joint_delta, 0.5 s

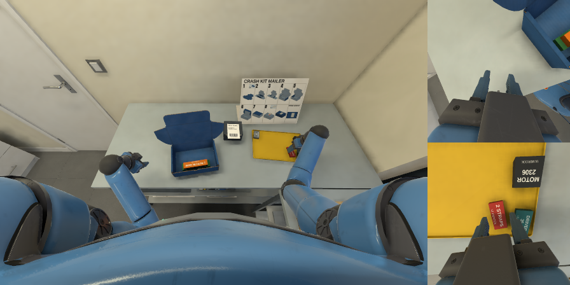R joints 34 23 79 5 -95 -36, 522 -490 45, 14 1 -99, 5 -100 0, 48. L joints 34 -9 130 15 -97 -69, 408 370 130, 46 0 -89, -57 -77 -30, 38. Torso joints 746. Base. Head 0 58. Camera 99 0 808, 53 0 -85, 0 -100 0

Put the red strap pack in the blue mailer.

R497494471499537499500 L501500500500500499500 B500500500
